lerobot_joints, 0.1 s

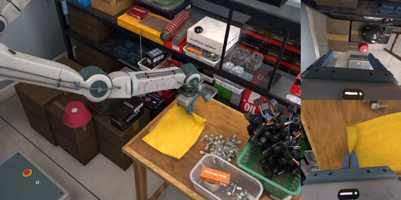R joints 50 28 25 20 -72 64, 702 -600 25, 12 -3 -99, -99 0 -12, 4. L joints 48 0 68 0 -116 0, 725 239 206, 0 0 -100, 0 -100 0, 110. Torso joints 757. Camera -96 -1052 977, 55 46 -70, 64 -77 -1
{"right_j1.pos": 50.0, "right_j2.pos": 28.2, "right_j3.pos": 25.4, "right_j4.pos": 19.6, "right_j5.pos": -72.1, "right_j6.pos": 63.7, "right_grip.pos": 4, "left_j1.pos": 48.1, "left_j2.pos": 0.0, "left_j3.pos": 67.9, "left_j4.pos": -0.1, "left_j5.pos": -115.7, "left_j6.pos": -0.1, "left_grip.pos": 100, "t1.pos": 756.9}

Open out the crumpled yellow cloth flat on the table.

{"right_j1.pos": 49.3, "right_j2.pos": 28.4, "right_j3.pos": 26.5, "right_j4.pos": 20.7, "right_j5.pos": -70.6, "right_j6.pos": 63.7, "right_grip.pos": 28, "left_j1.pos": 48.1, "left_j2.pos": 0.0, "left_j3.pos": 67.9, "left_j4.pos": -0.1, "left_j5.pos": -115.8, "left_j6.pos": -0.1, "left_grip.pos": 100, "t1.pos": 756.9}
